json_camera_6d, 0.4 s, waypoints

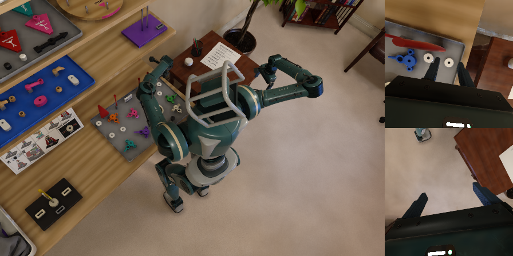R 416 -270 1714, -15 45 88, -40 -84 36, 110. L -218 -322 1795, -35 25 90, 66 -62 43, 42. Base. Camera 1553, 15 -45 -88
{"right": {"position": [0.416, -0.270, 1.714], "rotation": [-0.906, 0.297, -0.302, -0.398, -0.842, 0.364], "gripper": 0.110}, "left": {"position": [-0.218, -0.322, 1.795], "rotation": [-0.667, -0.744, -0.048, 0.658, -0.618, 0.429], "gripper": 0.042}, "base": [0.000, 0.000, 0.000]}

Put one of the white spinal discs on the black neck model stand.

{"right": {"position": [0.417, -0.269, 1.714], "rotation": [-0.906, 0.297, -0.302, -0.398, -0.842, 0.364], "gripper": 0.110}, "left": {"position": [-0.217, -0.301, 1.824], "rotation": [-0.690, -0.724, 0.017, 0.659, -0.618, 0.428], "gripper": 0.045}, "base": [0.000, 0.000, 0.000]}
